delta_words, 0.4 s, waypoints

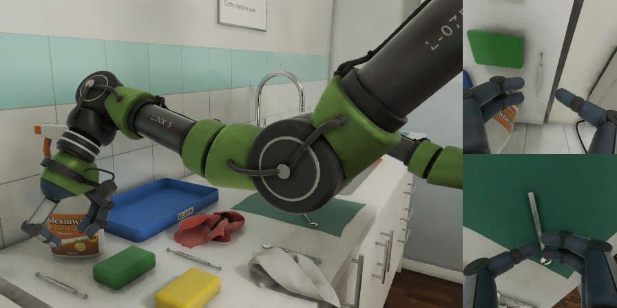R 191 352 882, 0 100 0, 100 0 7, 3, tips 0 -11 128, 12 9 130, -12 9 130. L -259 280 549, -11 99 8, -51 1 -86, 40, tips 0 29 129, 12 -28 131, -12 -28 131. Base. Camera 381, 0 24 97, 100 -1 0

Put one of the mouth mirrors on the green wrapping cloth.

R right 0 ccw 1 close 3t500505501i500496501m500496501 L right 0 close 1t500500500i500500500m500500500 B500500500
